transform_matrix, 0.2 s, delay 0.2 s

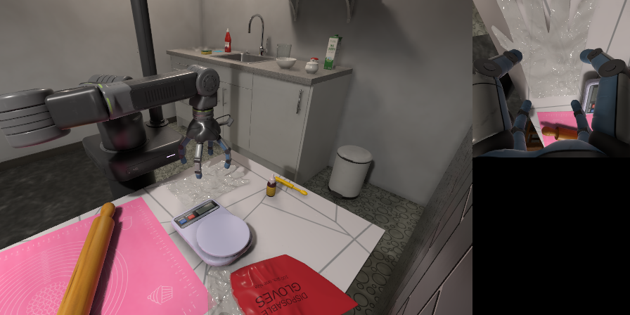R 307 132 87, 0 0 -100, 61 -79 0, 122, tips 0 -69 147, 69 0 147, 0 69 147, -69 0 146. Camera 830 -249 482, -61 61 -51, 69 72 2
matrix: 0.794 0.608 -0.001 0.307 0.608 -0.794 -0.004 0.132 -0.003 0.003 -1.000 0.087; gripper: 0.122; thumb: 0.000 -0.069 0.147; index: 0.069 0.000 0.147; middle: 0.000 0.069 0.147; ring: -0.069 0.000 0.146

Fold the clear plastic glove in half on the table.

matrix: 0.742 0.670 -0.003 0.304 0.670 -0.742 0.004 0.140 0.000 -0.005 -1.000 0.085
